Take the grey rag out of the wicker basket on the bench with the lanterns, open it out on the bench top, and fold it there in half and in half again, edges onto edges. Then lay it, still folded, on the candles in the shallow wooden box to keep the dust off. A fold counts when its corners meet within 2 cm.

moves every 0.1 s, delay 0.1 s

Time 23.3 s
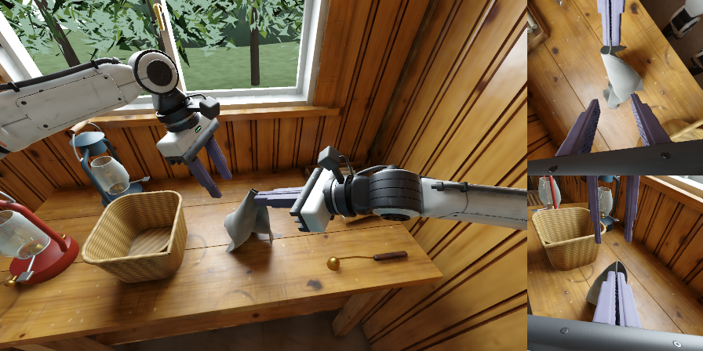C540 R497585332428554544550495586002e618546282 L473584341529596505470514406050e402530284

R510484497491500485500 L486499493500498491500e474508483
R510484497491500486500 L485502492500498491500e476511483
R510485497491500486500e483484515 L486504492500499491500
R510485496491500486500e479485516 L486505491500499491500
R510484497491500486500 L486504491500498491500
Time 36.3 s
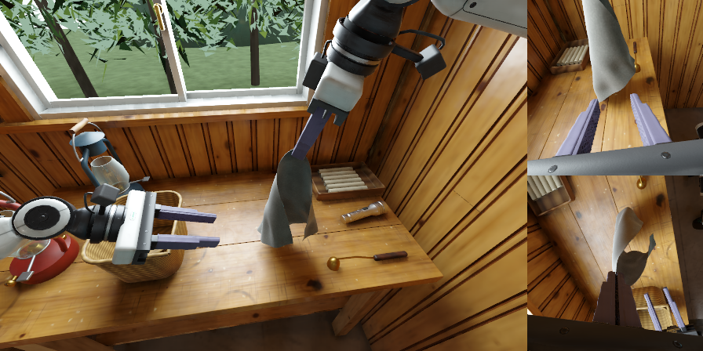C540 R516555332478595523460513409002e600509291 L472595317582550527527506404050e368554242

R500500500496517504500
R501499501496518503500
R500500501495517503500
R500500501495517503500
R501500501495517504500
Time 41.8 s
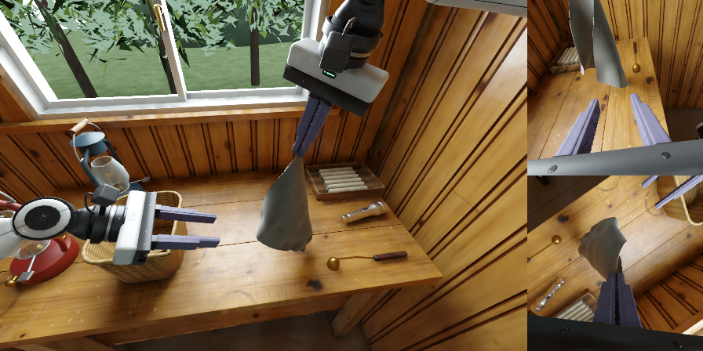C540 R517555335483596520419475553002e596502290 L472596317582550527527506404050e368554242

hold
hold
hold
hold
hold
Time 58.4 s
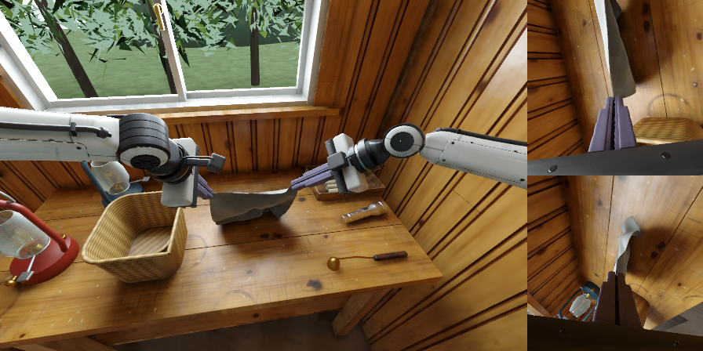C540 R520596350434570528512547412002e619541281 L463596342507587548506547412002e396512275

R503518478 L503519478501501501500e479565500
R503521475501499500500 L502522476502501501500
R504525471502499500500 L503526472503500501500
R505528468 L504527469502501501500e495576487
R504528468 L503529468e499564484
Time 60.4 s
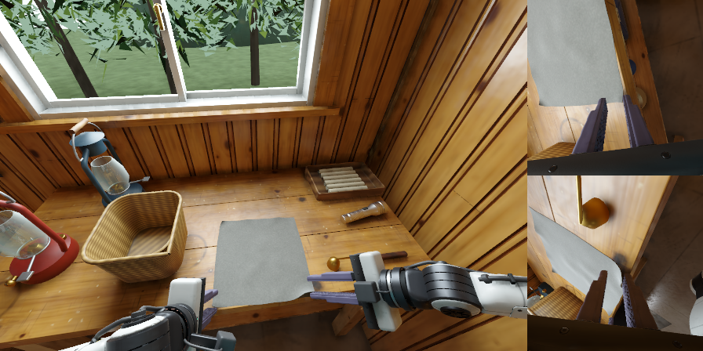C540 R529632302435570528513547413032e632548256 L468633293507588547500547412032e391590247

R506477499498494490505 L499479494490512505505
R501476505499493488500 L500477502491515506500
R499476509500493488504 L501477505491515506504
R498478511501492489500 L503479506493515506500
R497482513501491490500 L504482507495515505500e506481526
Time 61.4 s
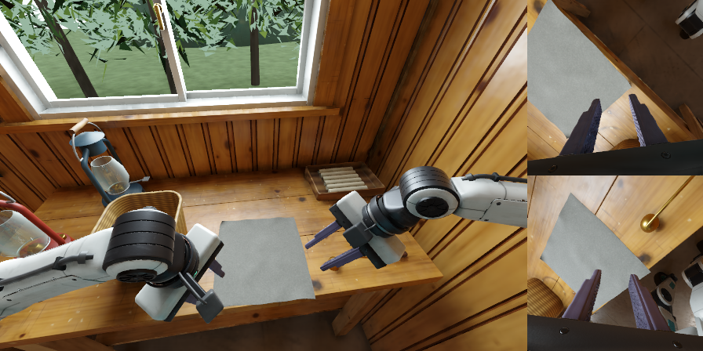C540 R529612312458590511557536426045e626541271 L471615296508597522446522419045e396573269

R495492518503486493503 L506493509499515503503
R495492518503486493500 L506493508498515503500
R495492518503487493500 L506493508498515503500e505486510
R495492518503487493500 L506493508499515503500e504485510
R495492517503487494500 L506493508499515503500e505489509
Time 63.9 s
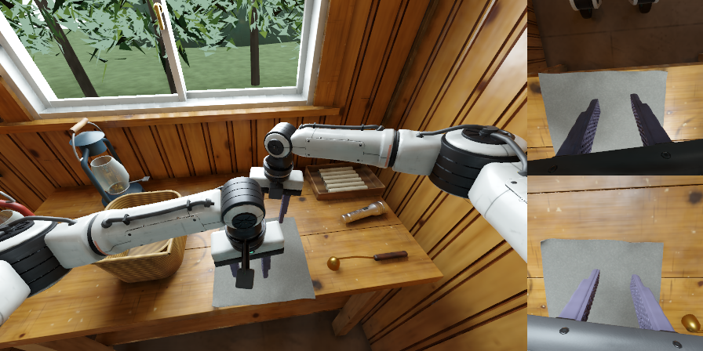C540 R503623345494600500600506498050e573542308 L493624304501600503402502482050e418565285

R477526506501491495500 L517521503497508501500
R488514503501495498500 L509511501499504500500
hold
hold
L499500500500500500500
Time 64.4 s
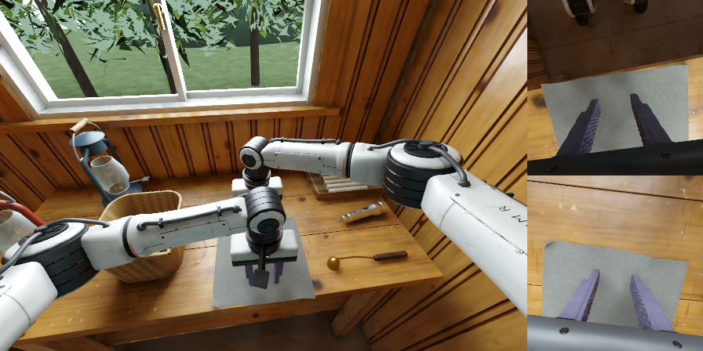C540 R495632348500600500600500509050e557548309 L499632305500600500400500492050e426568286

R500500500500500500500
R500504500 L500504500
R500513500 L500513500
R500519500 L500519500
R500517500 L500517501
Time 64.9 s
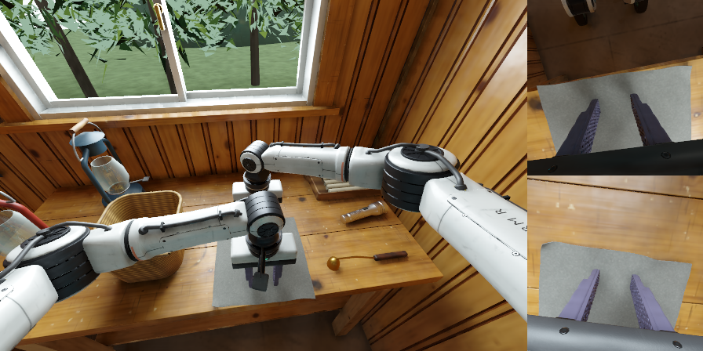C540 R495636348500600500600500509050e556549308 L498635305499600500400499492050e426569286

R499512500 L500511500
R500507500 L500506500
hold
hold
R500505500 L500504500
R500503500499500500490 L500503500500500500490
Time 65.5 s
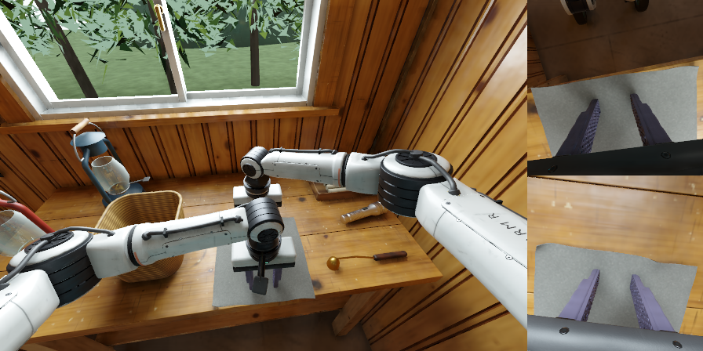C540 R495638348500600501600500509050e555552309 L499638306500600500400500492050e426571285

R500502499499500500490 L500502500500500500490
R500502499500500500490 L500502499500500500490
R500503499500500500490
R501502498499500500490 L500502498500500500490
L500502498500500500490
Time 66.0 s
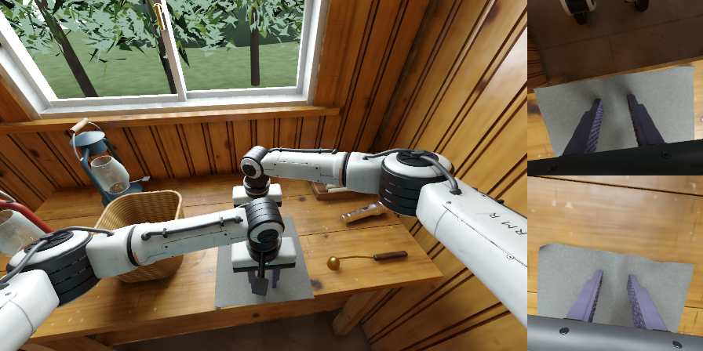C540 R495638348500600500600500509040e556551308 L499638305500600500400500492040e426571285

R501503498500500500490 L500502498499500500490e499497501
R500503498500500500490 L500502498499500500490
R500502498499500500490 L499502499500500500490
R500502498499500500492 L499502498500500500490
R501503497499500500490 L499502498500500500490
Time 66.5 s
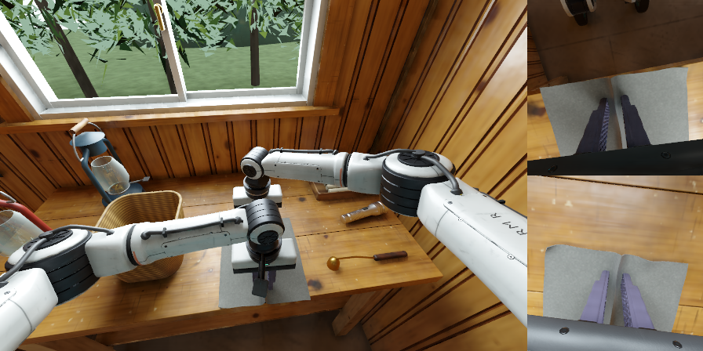C540 R495638347500600500600500509020e556551308 L499638305500600500400500492020e426570285

R501503497500500500495 L500502498
R501502498500500500495 L500502498499500500495
R500502498 L500502498499500500495
R500502498 L500502498
hold
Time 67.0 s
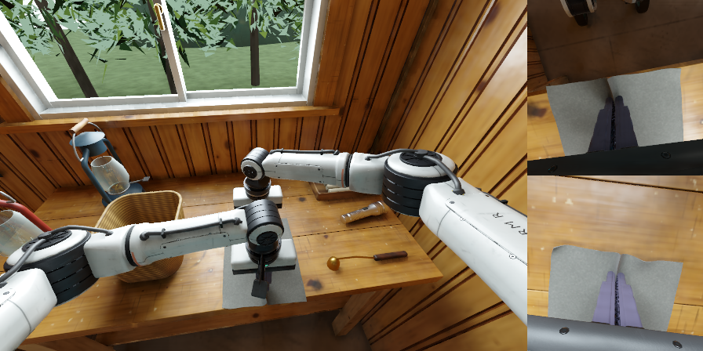C540 R495638346500600501600500509003e557551308 L499638304500600500400500492002e426571285

hold
hold
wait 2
R497485497499499501500e502488502 L497484497500499502500
R493467495498499503500 L493467495500499503500
R489459496499499504500 L490460496500499503500
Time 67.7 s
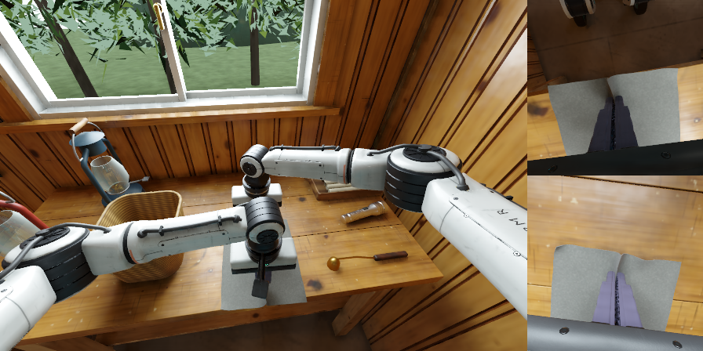C540 R494633345498600500600502510003e558549308 L498633303498600500400498491002e426569285

R485462495499499505500 L487462495500499503500
R481466494499499505500 L483465495501499504500e490473507
R477469494499499505500 L479468494501499504500e486461508
R474473493499499504500 L476473493501499504500e482459505
R472478493499499504500 L474479493501499504500e480463501
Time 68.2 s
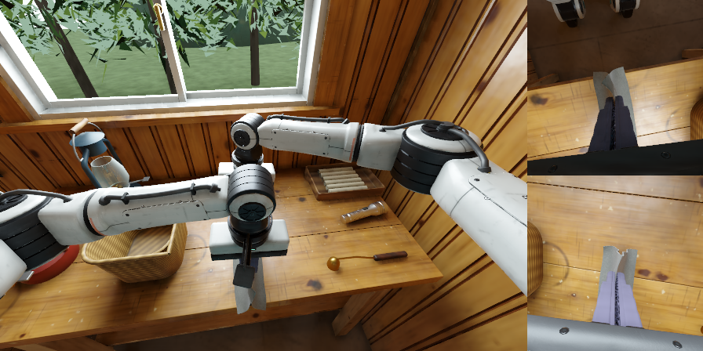C540 R484614342489599498599511511003e558541309 L489614300492600502401493489002e420555289

R470485493499499505500 L472485493501499503500e480474497
R469489494500499505500 L470489494501499503500
R468491494500499505500 L469491494501499503500e476489491
R471493494500499504500 L472493494501499503500e480481492
R482497496e487498498 L483496496e489485495
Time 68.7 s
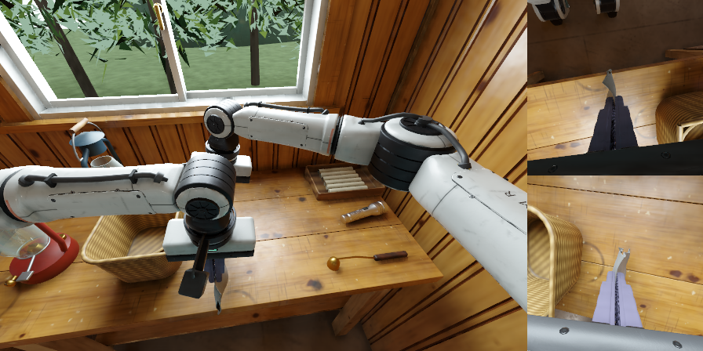C540 R467606339481598497597519513003e549539309 L472606297487599505402488487002e408542287

R495499499500500501500 Le498494499
R500499501 L499500501499500501500
hold
hold
hold
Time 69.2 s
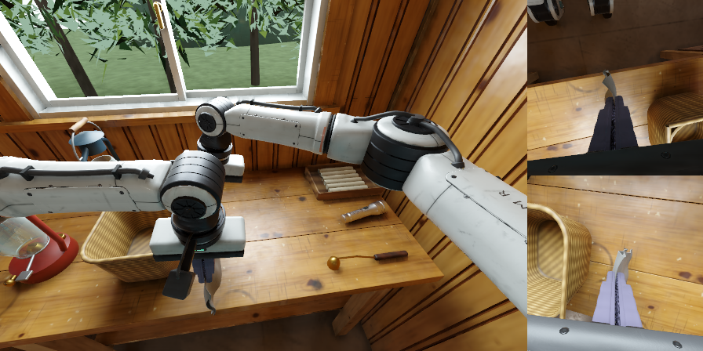C540 R464605338480598497597521513003e545538308 L469605296485599505402486487002e405537285

hold
hold
hold
hold
hold
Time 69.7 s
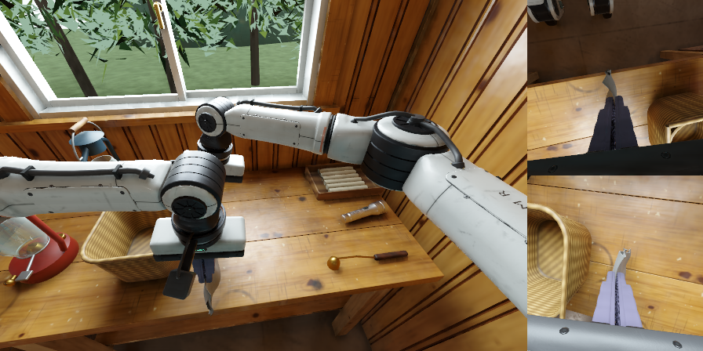C540 R464605338480598497597521513003e546538308 L469605296485599505402486487002e405538286

hold
hold
hold
hold
hold
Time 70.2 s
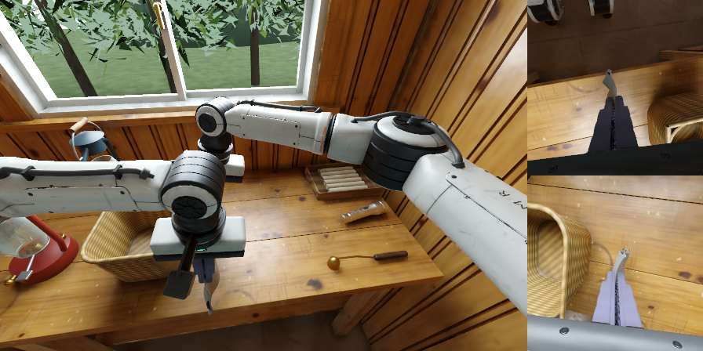C540 R464605338480598497597521513003e546538308 L469605296485599505402486487002e405538286

hold
hold
hold
hold
hold
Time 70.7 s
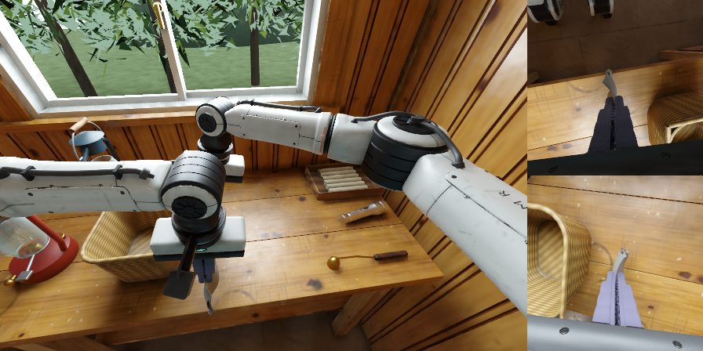C540 R464605338480598497597521513003e546538308 L469605296485599505402486487002e405538286

hold
hold
hold
hold
hold
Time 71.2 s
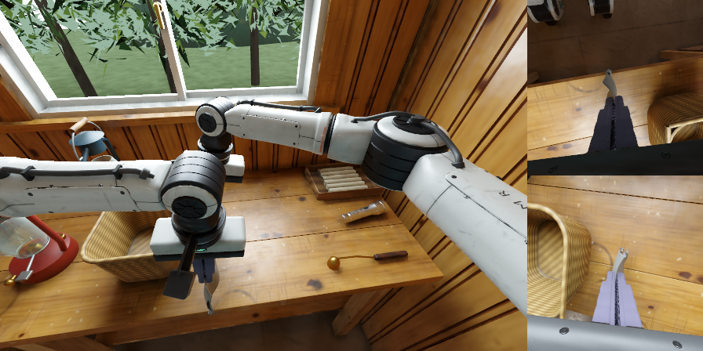C540 R464605338480598497597521513003e546538308 L469605296485599505402486487002e405538286

hold
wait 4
R513512502499500503500 L513512501500500502500
R526524504499500506500 L526524503500500504500
R532529505499500507500 L532528505499500506500
R530527504499500507500e539517499 L531527505499500507500
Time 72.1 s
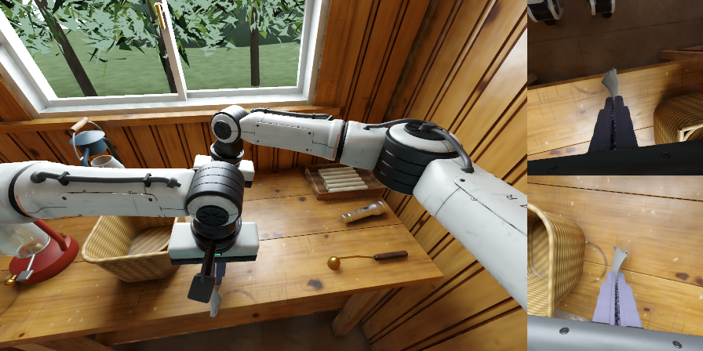C540 R469610339475597496596525513003e554542309 L475610297482598505402483487002e413540289

R528526504499500506500e536516496 L529526504500500507500
R530526504499500506500e534518494 L529526504500500507500
R530526504499500507500e535520491 L530526504499500506500
R529523504499500508500e533517490 L530524504500501504500
R526520503499500506500 L526521503500501503500
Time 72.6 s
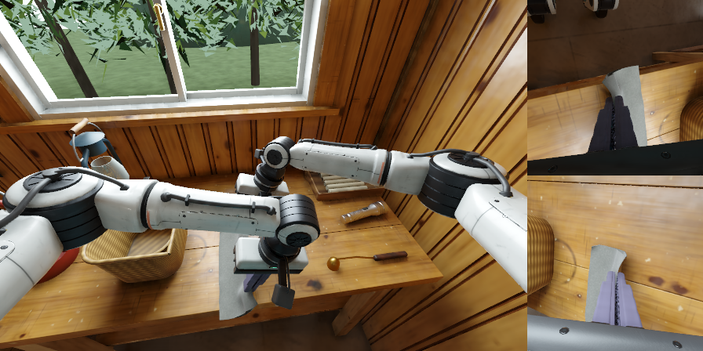C540 R486626341463593495592537513003e575553306 L492626299468595502406469487002e439549293

R522517503499500504500 L522517503
R517513503 L518513503
R513509502500500501509 L513509502501500500510
R507504501 L507504501
R503501501500500500521 L504501500500500499522
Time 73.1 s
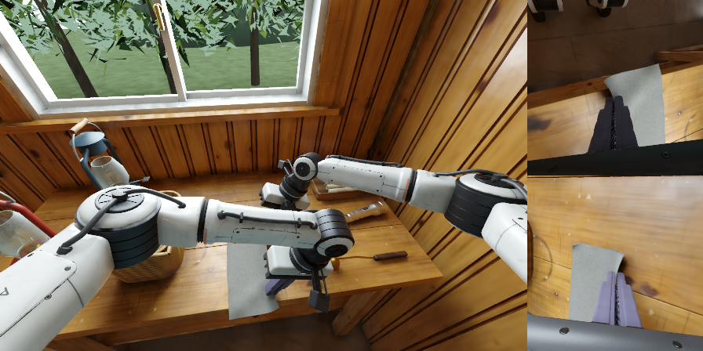C540 R497634343456590494589544512003e585558302 L503635301465594502407465487002e454554290

R501500500 L501500501500500499500
R503499500500500499500 L503499501500500499500
R516495502500500497500 L514495502501501494500
R529489503500501496512 L523489503502502489511
R528479503499505494500 L515480502503507488500
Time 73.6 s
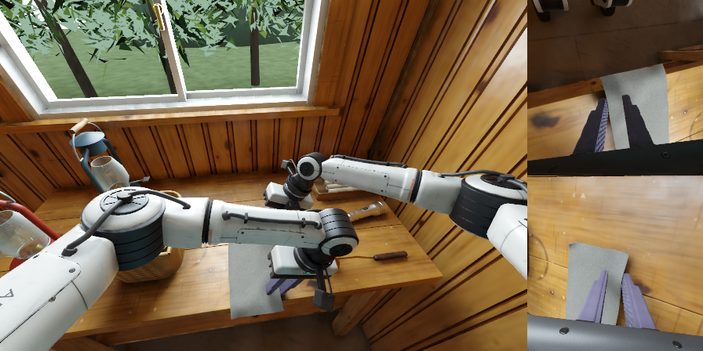C540 R501634343458591494590542512024e587558301 L507634301469595503406470488024e455554290

R522472501497509493510e510477501 L504474499503512489510
R517469498497511493500 L495472498504514490500
R514471496497512493503 L491473497504515492503
R513477495497513495500 L488479496504516495500
R511484493498514498503 L486486497504516498503
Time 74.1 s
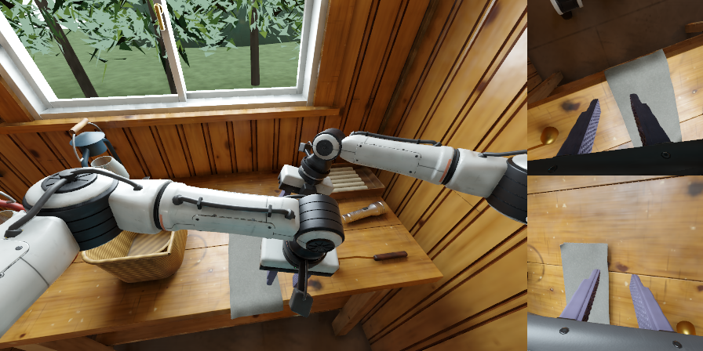C540 R513619343468595497595531495049e594547300 L509621301490599514401489508048e440547293

R511488492499514499500 L485491496504516499500e478489499
R511490492499514499500 L485493496504516499503e477490498
R510490492499514500500 L485494496505516499500e475492498
R510491491499515500506e514495491 L485494496505516498500e475494496
R511490491499515499500 L485493496504516499500e474494494
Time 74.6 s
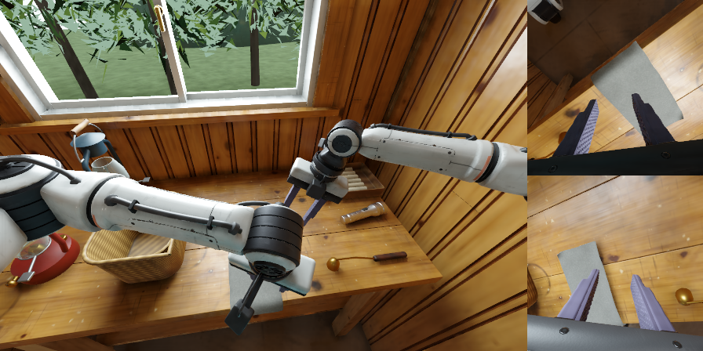C540 R519612339470595503590529469052e602543296 L501614299501597524408491538054e426541293

R510489492499514499500e510492492 L485493496504516499506e473492494
R510492491499514499500 L484495495504516498500
R510492492499513499500 L486494496504515498500
R506493495499508499500 L492495498503509499500
R502498498499503500505
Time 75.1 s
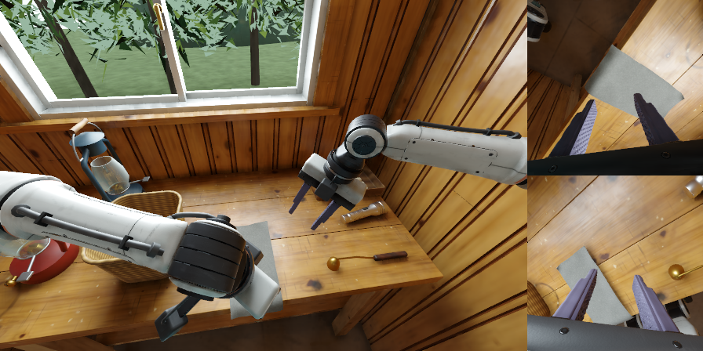C540 R525607334474596510578527444058e609539291 L492611296513594531423490563060e410539288

R500501501500500500500
hold
hold
hold
hold
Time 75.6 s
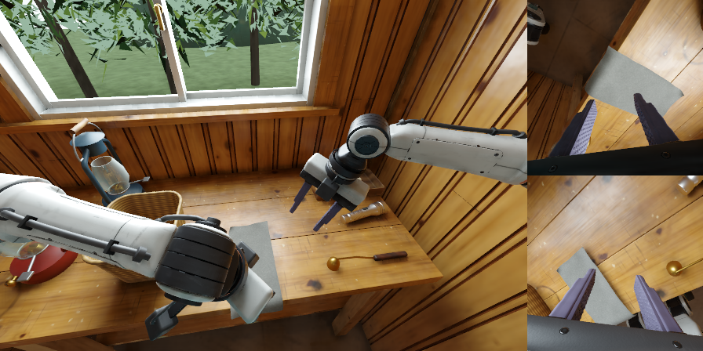C540 R526606334474596510577527443063e609539291 L492611296514594531425489565060e409538288

hold
R493505486502507503500 L497504499504506502503
R486511472505514505505 L495508498509512504507
R484513466506516506500 L494509498510513505500
R483512467506516506509 L493510499510513505511
R483513468506516506500 L493510499510514504500
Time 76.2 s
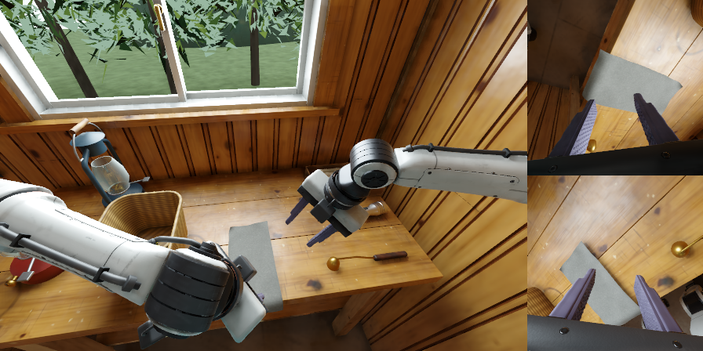C540 R521610324471593521565535433064e612542288 L490614296514591539435479573064e409539288

R483513469505516507500 L494510498509514504500
R485515473505515508500 L495512498509513506500
R486516477505514508503e487524506 L496513498510513508503e509501504
R487517479504512507500 L496514498509514508500
R487518481504512507500 L495515499509513508500
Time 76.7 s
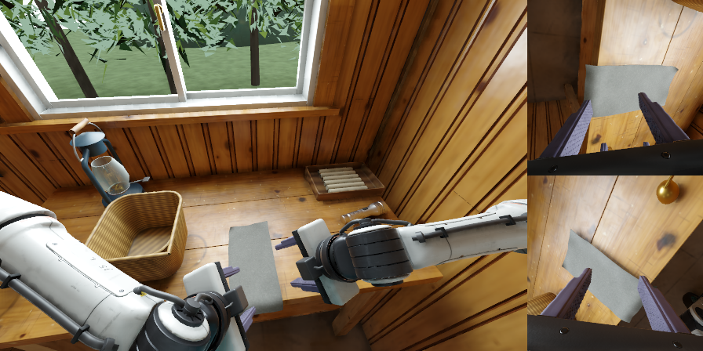C540 R512618308468586540537550422075e608553290 L487620295516584551460458581074e410541288

R487519482504512508500 L496515499509513509500
R489518484504511508500 L497516499509513509500
R492518487503508506500 L498517499506509506500
R494520490502505503504 L498518498504505503504
R496521494 L498519499502503502500
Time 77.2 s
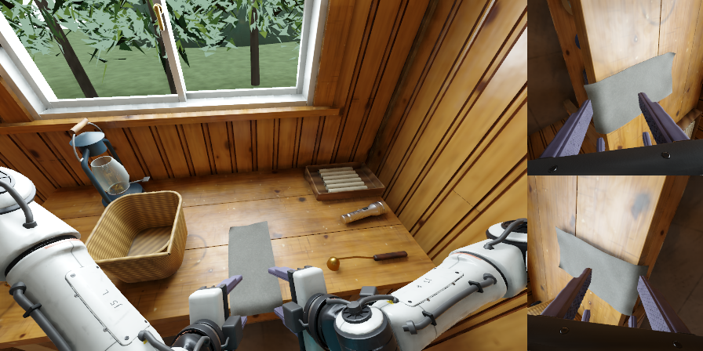C540 R506628298466578552513559420075e599572289 L485629294518578560487441580074e415545289

R498521497501501500500 L499520500
R499521498 L500521499500500500497e495524494
R499519499500500500497 L500519498e490528491
R499511500 L500511499e493518493
R500503500 L500503500e497504498
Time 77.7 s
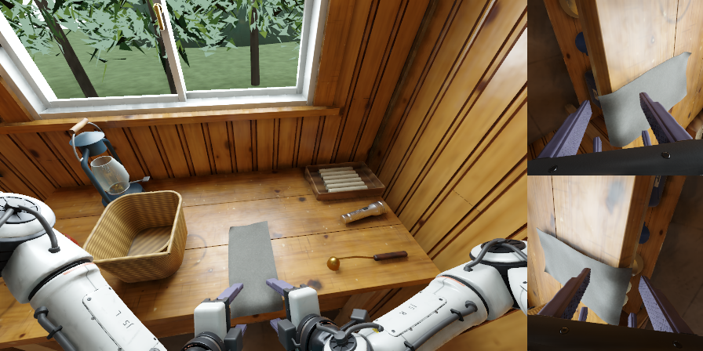C540 R504640296467577555511561421079e597579286 L484640293518577561490439579078e414556287

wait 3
R500500500
hold
hold
R499500505 L500500506e495500498
R499500511 L499500511e490501496
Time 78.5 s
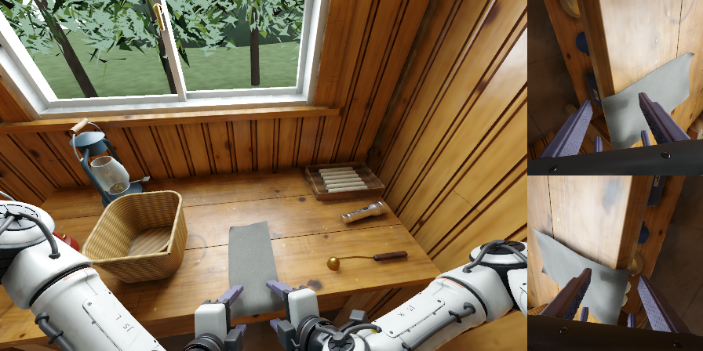C540 R504641296467577554511560421076e597579285 L484641293518577562490439579075e414557287

R498500513 L498500512e489500496
R498498511 L498499511e491500496
R500490505 L499490506
R501481500 L500481499
R500478499e500490508 L500478499
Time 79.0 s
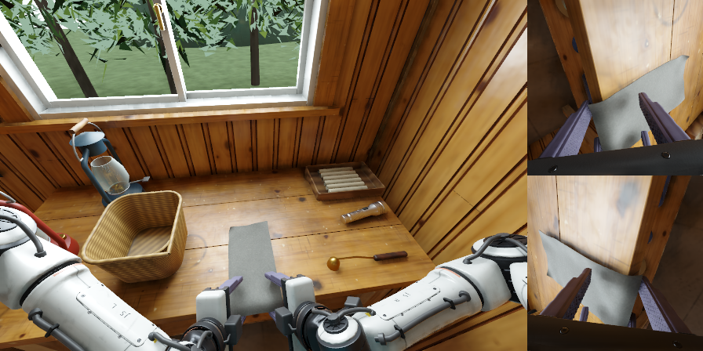C540 R504639301467577554511560421076e597576287 L484639299518577561490439579075e409556285

R499481501500500500481 L500481502500500500481
R499489502 L500489503
R500496502500500500462 L500496501500500500462
R500499501 L500499501
R500499501500500500460 L500499501500500500460
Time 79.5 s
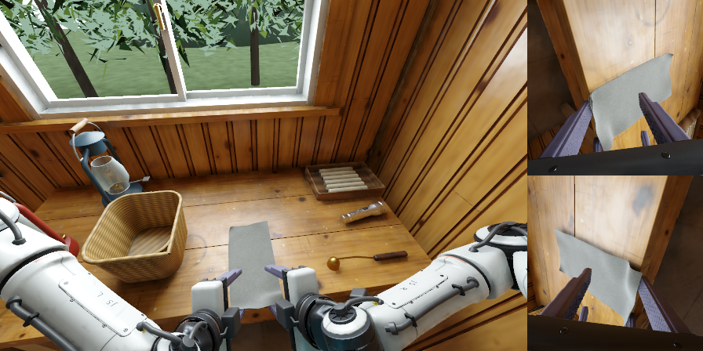C540 R504631302467577554511560421074e597573290 L484631299518577561490440579067e407551285

R500499501500500500467 L500499501500500500473
R500500501500500500466 L500500501500500500473
R500500501 L500500501
R499499501
R500498501 L500498500
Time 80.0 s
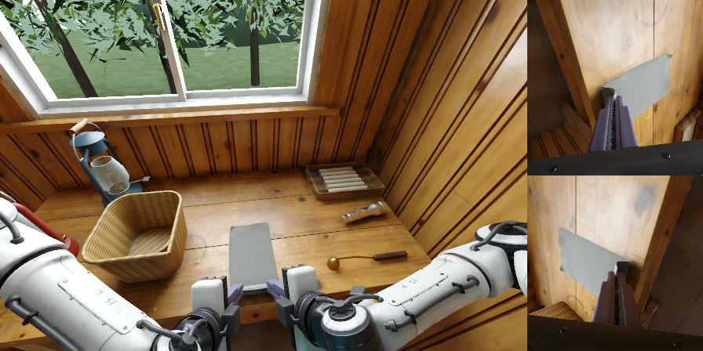C540 R504631302467577554511560421003e597572290 L484630300518577561490440579002e407551285

R500498500 L500498500
R500499500
hold
hold
R501485495493500499500 L500485495493500499500
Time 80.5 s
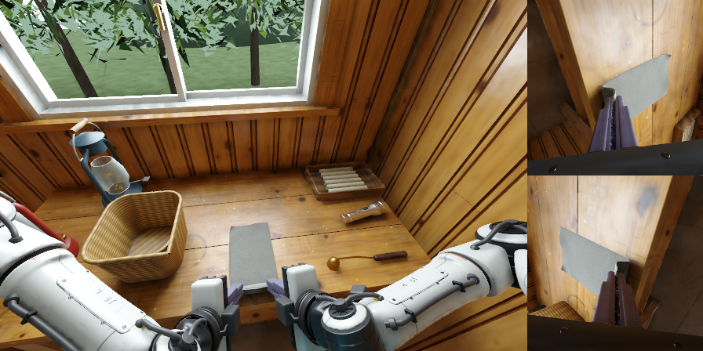C540 R503630302467577554511560421003e597572290 L484630300518577561490439579002e407551285

R502470490486500498500 L501470490486500498500e487465497
R502466486483500498500 L502466486483500498500e486458497
R502468484483500498500 L502467484483500498500
R502469483484500497500 L502468483484500498500
R502470483484500497500 L502471483484500498500
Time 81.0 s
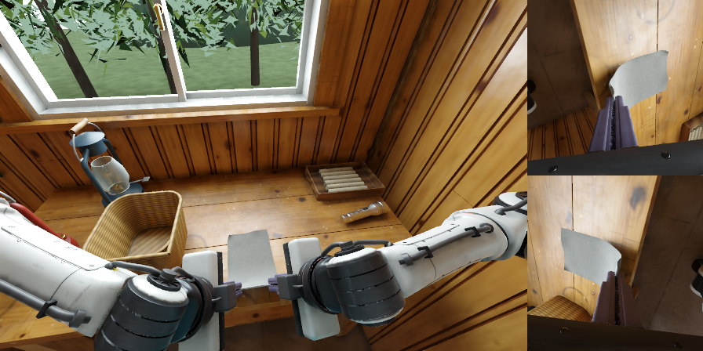C540 R504614296469589532512538408003e597561295 L484614293521589540488462592002e401535283

R502475484486500498500 L502476484486500498500
R502481486488500498500 L502480486488500498500
R502485487490500499500 L502485488490500499500
R501489492491500499500 L501490493491500499500
R499500508489500498500 L499500508489500498500
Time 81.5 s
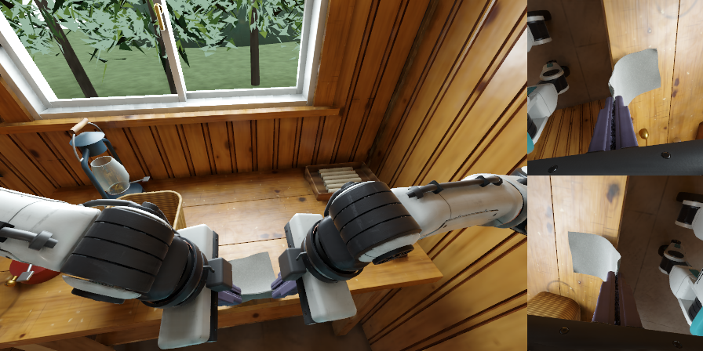C540 R505602288472595511513515402003e596552298 L486602286524595518487484598002e396525279

R496510524487499498500 L497510524487500498500
R495515530486500499500 L495515530486499498500
R496516530487500499500 L496516530487499498500
R497517528489500498500 L496516528488500498500
R497518527489501498500 L496517527489500499500
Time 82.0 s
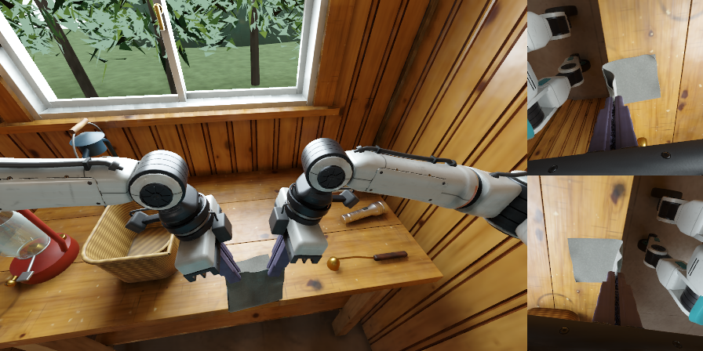C540 R504608301475596486514490402003e594554299 L484608299527596494486510599002e394532279

R496518527488501498500 L496518526489500499500e514515510
R497517524489500498500 L497517524489500498500e516514510
R498510514494500499500 L498510515494500499500
R499503505 L499503505
hold
